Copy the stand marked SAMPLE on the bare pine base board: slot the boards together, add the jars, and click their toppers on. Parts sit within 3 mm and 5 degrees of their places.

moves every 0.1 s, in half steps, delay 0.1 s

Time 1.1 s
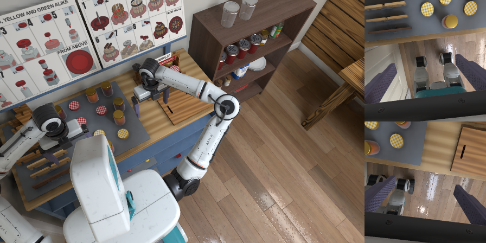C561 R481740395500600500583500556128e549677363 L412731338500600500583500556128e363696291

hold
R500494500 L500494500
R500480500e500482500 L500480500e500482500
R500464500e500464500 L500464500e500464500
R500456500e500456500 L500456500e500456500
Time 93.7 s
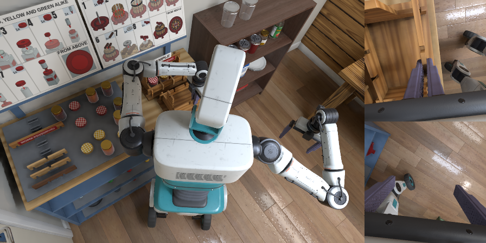C561 R652764370500600500585500447128e656727302 L534782435500600500553500415008e461705419

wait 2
L500500500
L500506498
L500512498500498500500e502498500
L502512498
L502510500
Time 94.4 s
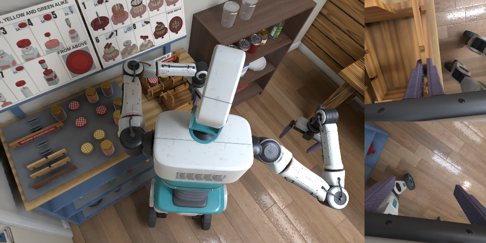C561 R652764370500600500585500447128e656727301 L534784434500600500554500416008e462705419

L502512498
L502510500
L502510500
L500510500
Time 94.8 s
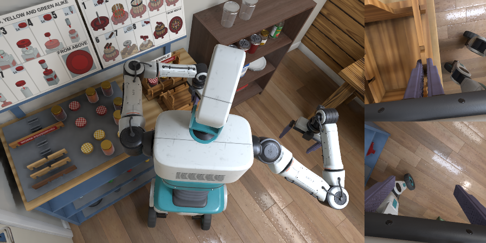C561 R652764370500600500585500447128e656727301 L535786434500600500554500416008e462707419

L500510500
L500510500
L500510500
L500510502
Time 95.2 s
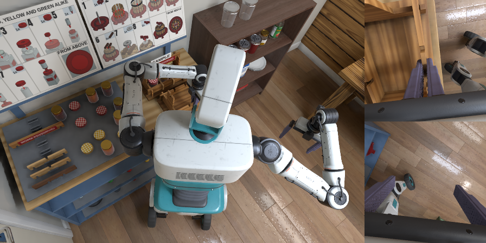C561 R652764370500600500585500447128e656727301 L535788434500600500554500416008e462708419

L500510502
L500510500
L500510500
L500510500
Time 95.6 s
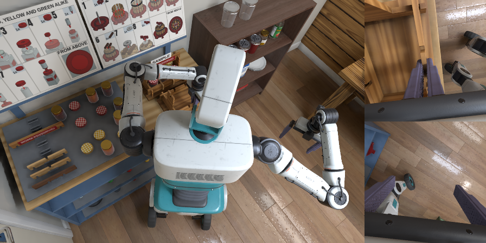C561 R652764370500600500585500447128e656727301 L535791434500600500554500416008e462709419

L502510500
L502508500
L502508500
L502510500
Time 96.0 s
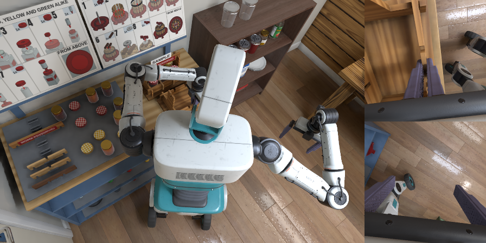C561 R652764370500600500585500447128e656727301 L535792435500600500554500416008e463710419

L500510500
L500510500
L500510500
L500510500
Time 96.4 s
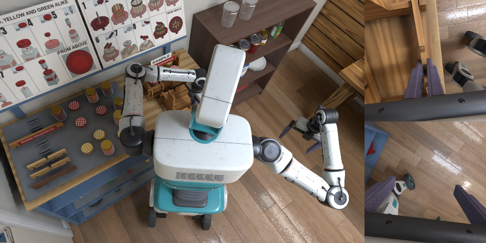C561 R652764370500600500585500447128e656727301 L535795434500600500554500416008e463712419

L502510500
L502510500
L500500500
hold
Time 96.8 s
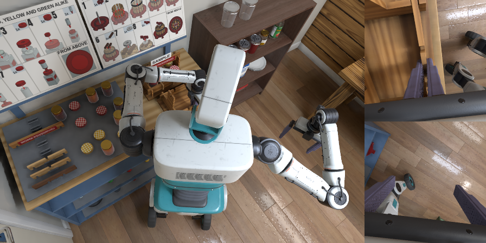C561 R652764370500600500585500447128e656727301 L535796434500600500554500416008e463712419

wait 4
L502500500500500500524
hold
hold
hold
